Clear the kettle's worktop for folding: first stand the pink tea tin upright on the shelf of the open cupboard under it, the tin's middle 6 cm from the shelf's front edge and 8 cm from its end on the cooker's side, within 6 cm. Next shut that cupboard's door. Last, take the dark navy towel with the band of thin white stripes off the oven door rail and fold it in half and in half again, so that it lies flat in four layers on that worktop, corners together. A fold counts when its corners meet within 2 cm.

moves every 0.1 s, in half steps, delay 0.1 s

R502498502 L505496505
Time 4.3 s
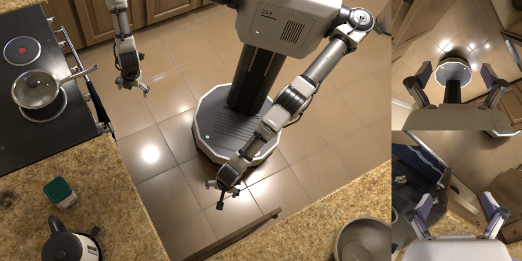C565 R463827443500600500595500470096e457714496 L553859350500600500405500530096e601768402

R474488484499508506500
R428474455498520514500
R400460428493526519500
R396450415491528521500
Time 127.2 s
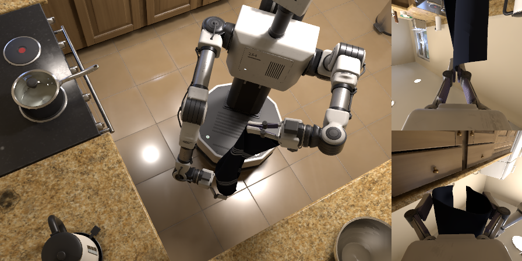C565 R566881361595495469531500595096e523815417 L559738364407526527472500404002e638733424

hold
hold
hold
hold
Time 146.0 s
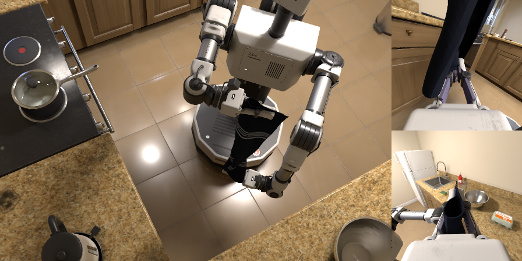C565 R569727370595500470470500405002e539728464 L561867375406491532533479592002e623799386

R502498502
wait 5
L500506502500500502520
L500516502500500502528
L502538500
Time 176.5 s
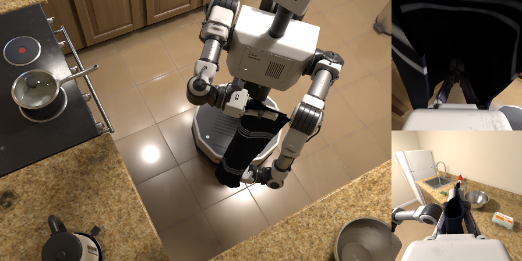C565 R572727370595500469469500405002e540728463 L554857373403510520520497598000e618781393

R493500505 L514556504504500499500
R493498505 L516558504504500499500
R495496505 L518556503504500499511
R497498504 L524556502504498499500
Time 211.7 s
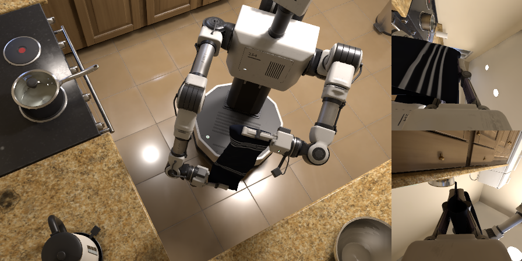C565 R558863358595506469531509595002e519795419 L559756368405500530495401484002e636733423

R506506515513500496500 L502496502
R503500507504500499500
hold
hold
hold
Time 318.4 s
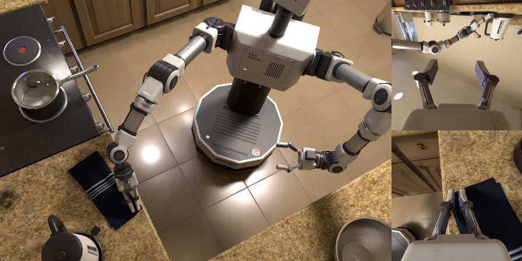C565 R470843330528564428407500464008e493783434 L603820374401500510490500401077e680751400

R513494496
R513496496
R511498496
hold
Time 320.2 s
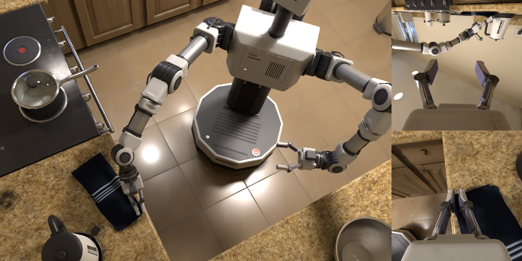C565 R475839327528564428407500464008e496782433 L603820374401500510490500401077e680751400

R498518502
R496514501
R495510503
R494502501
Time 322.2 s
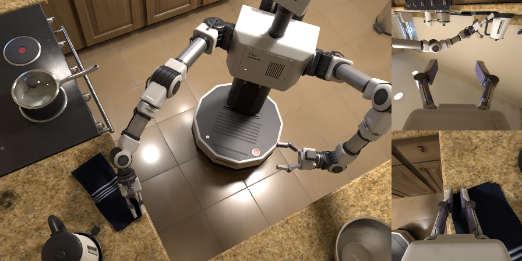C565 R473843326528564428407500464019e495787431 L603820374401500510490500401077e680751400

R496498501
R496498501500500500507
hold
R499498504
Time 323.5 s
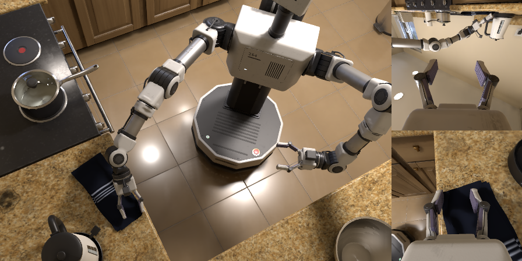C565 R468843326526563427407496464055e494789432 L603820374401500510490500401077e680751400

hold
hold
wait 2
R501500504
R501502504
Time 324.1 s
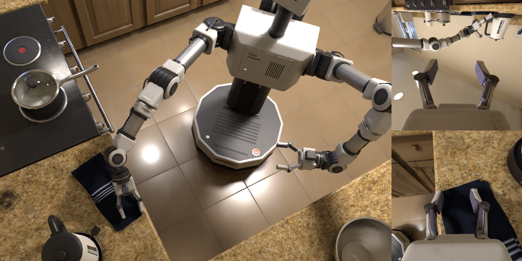C565 R468843326526563427407496464055e493790432 L603820374401500510490500401077e680751400

R503502505
R503502505
hold
R501502504
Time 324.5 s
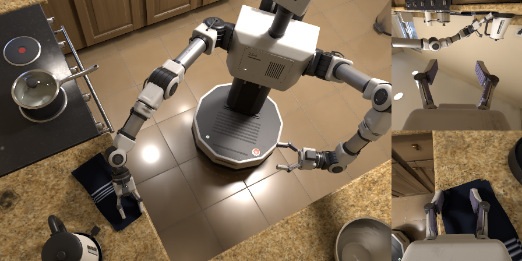C565 R468844326526563427407496464055e493790432 L603820374401500510490500401077e680751400

R501502504
R501502504
R501502504
R501504504
hold
R501506504
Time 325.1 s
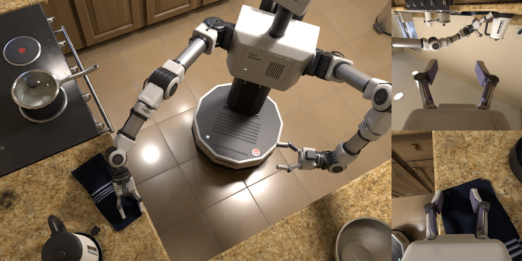C565 R468845326526563427407496464055e493791432 L603820374401500510490500401077e680751400

R501508504500500502500
R501498504500500500500
hold
hold
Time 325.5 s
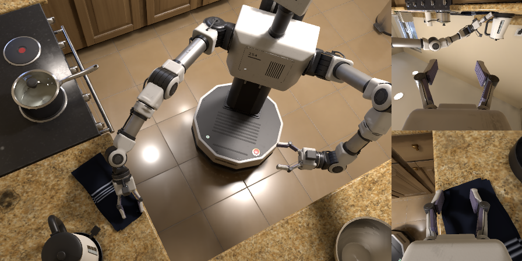C565 R468844326526562426407497464055e493791432 L603820374401500510490500401077e680751400

R502500502500500502500
hold
hold
R501500504500502500500
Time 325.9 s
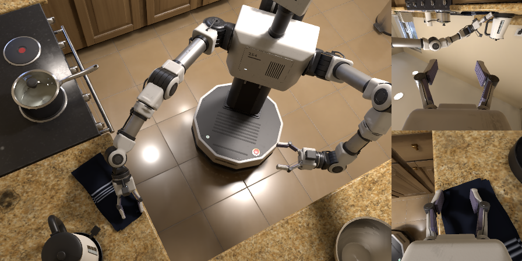C565 R468844326526563427407496464055e493791432 L603820374401500510490500401077e680751400

R501502504500504498500
R499502504
R499502504502502498504
R498502502502502498500
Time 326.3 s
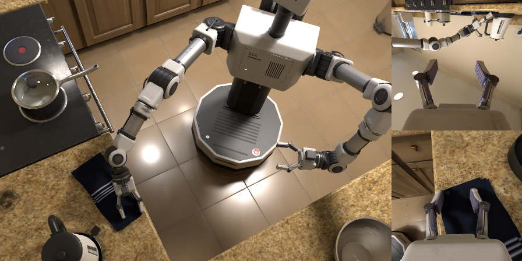C565 R467845326526562426406498465055e493790432 L603820374401500510490500401077e680751400

R498502500500502498507
R498502502
R500500502
hold
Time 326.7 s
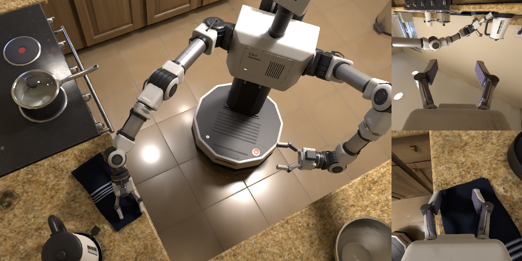C565 R467845326526563426406499466063e493792432 L603820374401500510490500401077e680751400

hold
hold
R500502502
R500502502500500500504
R498502500
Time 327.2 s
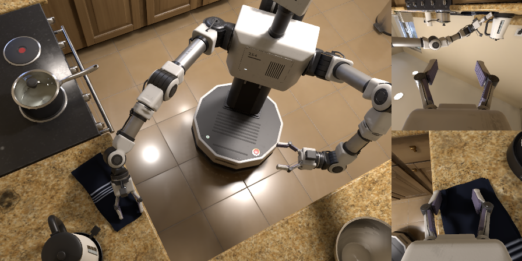C565 R466845326526562426406499466063e493793432 L603820374401500510490500401077e680751400

R498504500500500500508
hold
R500502502
hold
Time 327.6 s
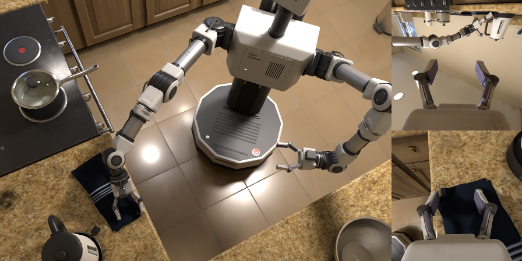C565 R466845325526562426406499466072e493795431 L603820374401500510490500401077e680751400

hold
hold
R503502507
R505500507500500500497
R505500507
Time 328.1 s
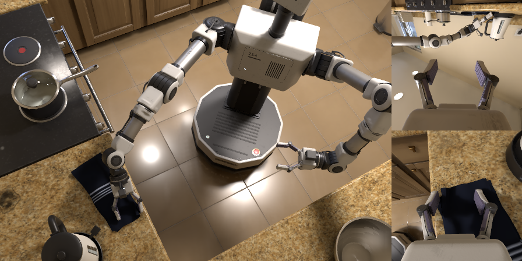C565 R466845325526562426406499466072e493796431 L603820374401500510490500401077e680751400

R505500507
hold
hold
hold
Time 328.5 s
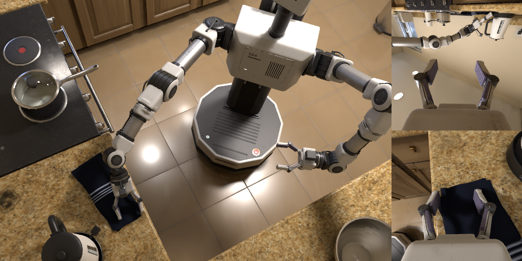C565 R466845325526562426406499466069e493794431 L603820374401500510490500401077e680751400

R503500505502500500497
hold
hold
R503502505500500500497
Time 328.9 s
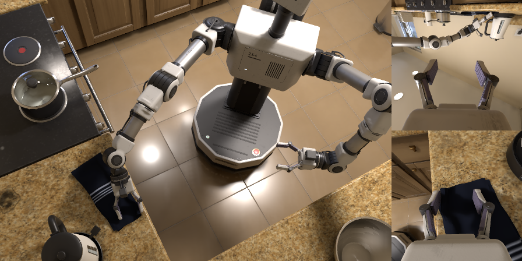C565 R466845325526563427406499466066e493794431 L603820374401500510490500401077e680751400

hold
R501502504
hold
hold
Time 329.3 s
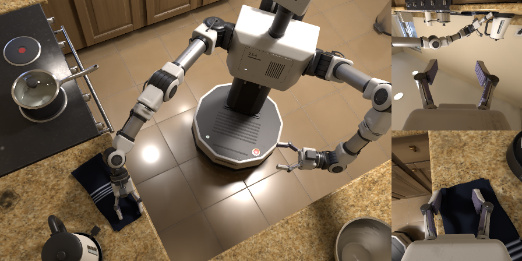C565 R466845325526563426406499466064e493794431 L603820374401500510490500401077e680751400

R505490505498500500503
R507478505498502498500
R510462503497504495500
R510456502495504495475
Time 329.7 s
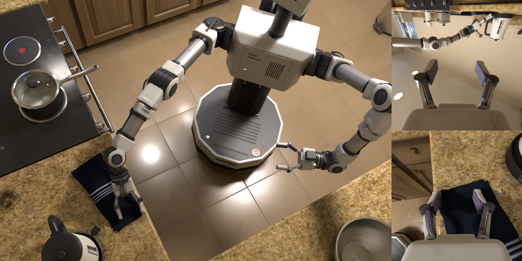C565 R467843325526562426406500467067e493791432 L603820374401500510490500401077e680751400

R504462499493504495500
R499476496493504493460
R489494494493504493465
R485508494495504495500
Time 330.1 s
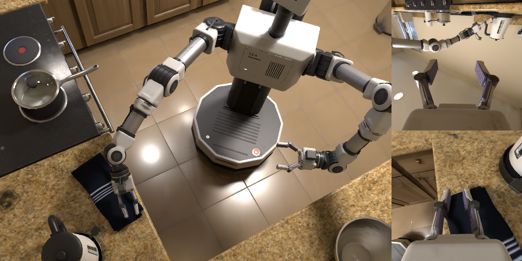C565 R467836324526557422405503470018e493788433 L603820374401500510490500401077e680751400

R490522498497504495500
R500530502496502497500
R503528505
R503522505
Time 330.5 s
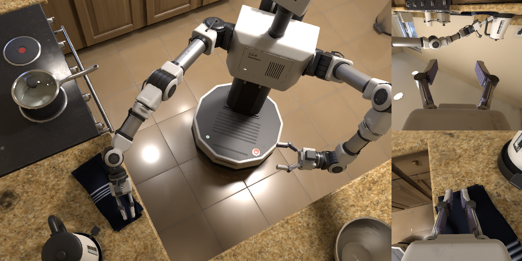C565 R465842323526555420404505472017e492793432 L603820374401500510490500401077e680751400

hold
R503504505
hold
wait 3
R501500504
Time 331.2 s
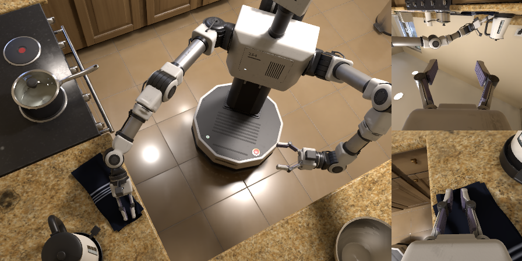C565 R465844323526554420404504472017e492795432 L603820374401500510490500401077e680751400

R501502504
hold
R503504505
hold
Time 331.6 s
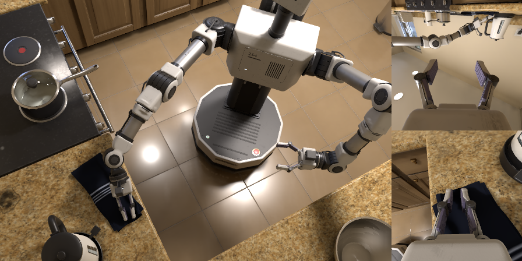C565 R465844323526554420404504472017e492795432 L603820374401500510490500401077e680751400

R503506505
R501508504
R501500504500500500500
hold
hold
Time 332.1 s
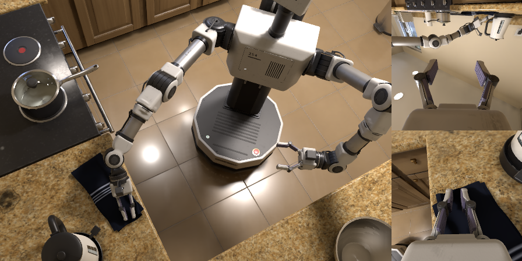C565 R465844323526554420404504472017e492796432 L603820374401500510490500401077e680751400

hold
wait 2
R504500503
R504500503502500500500
R505500505502500500505
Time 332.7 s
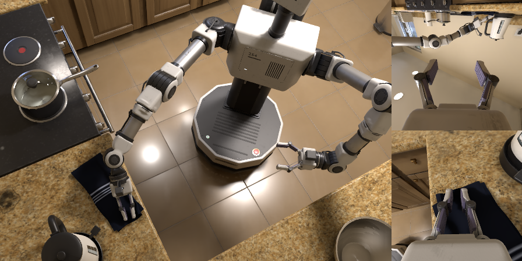C565 R465844323526554420404504472017e492795432 L603820374401500510490500401077e680751400

R507500505
R509500505500500500507
R511502506
R509502505500500500505
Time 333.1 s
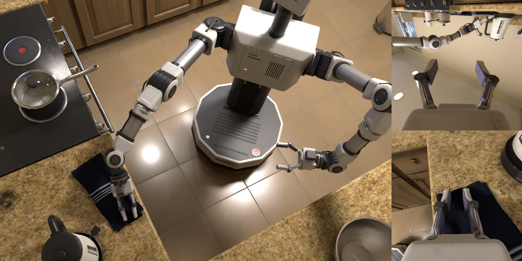C565 R466844323526555420404504472028e492794432 L603820374401500510490500401077e680751400

R509500505
R509500505500500498506
R511502506
R509500505500500500506
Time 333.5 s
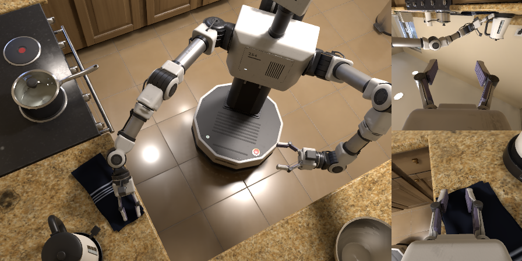C565 R467844323526554420404504472040e493792432 L603820374401500510490500401077e680751400

R509500505
R508500503502500500504
hold
R503500505
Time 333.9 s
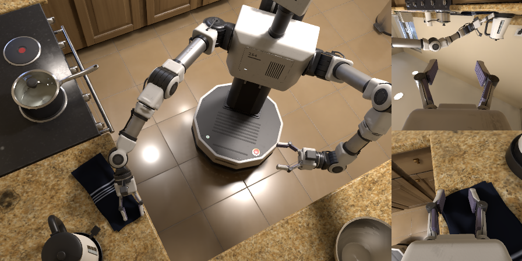C565 R469844324526555420404504472050e493790432 L603820374401500510490500401077e680751400

R503500505
hold
hold
R503502505497498504500
R503502507497494508500
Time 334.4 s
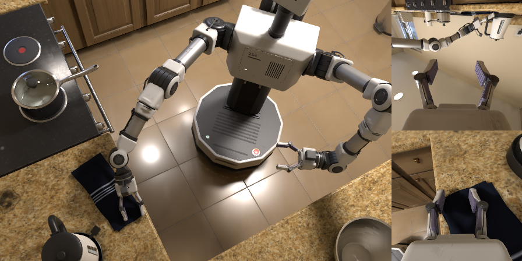C565 R469844324526555420404504472050e494789432 L603820374401500510490500401077e680751400

R503502507497494508500
R501502504499494508500
R501498504
R501492504
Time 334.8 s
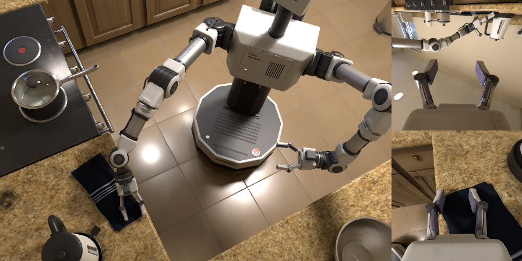C565 R470845324526554420405498468050e494789432 L603820374401500510490500401077e680751400

R501478504
R502462502
R501442504
R501436504
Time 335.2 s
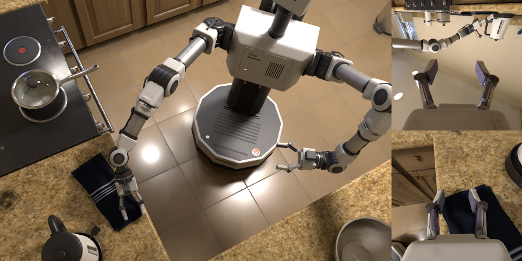C565 R470842324526555421405498468050e494787433 L603820374401500510490500401077e680751400

R501454504
R502484502
hold
hold
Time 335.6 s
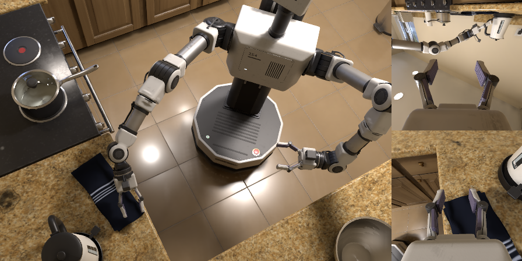C565 R470832324526555421405497468050e494782434 L603820374401500510490500401077e680751400

R508464526498500500520
R517430549498502500532
R526418569496508499500
R533434578496514497519
